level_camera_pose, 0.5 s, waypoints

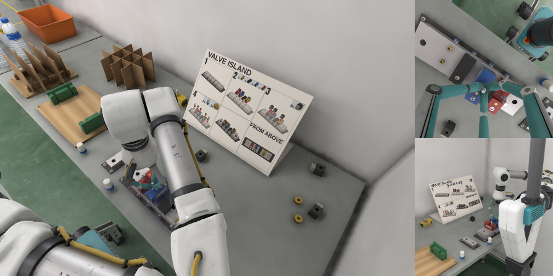R -142 596 343, 3 100 5, -80 -1 59, 2, tips 0 -9 198, 6 4 198, -5 3 198. Base. Camera 696, 2 75 66, 100 -2 0
R464649336503600505420499559002t500500500i500500500m500500500 B500500500

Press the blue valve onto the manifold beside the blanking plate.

R465651336502600504420499559045t500530487i467472477m530480482 B500499500
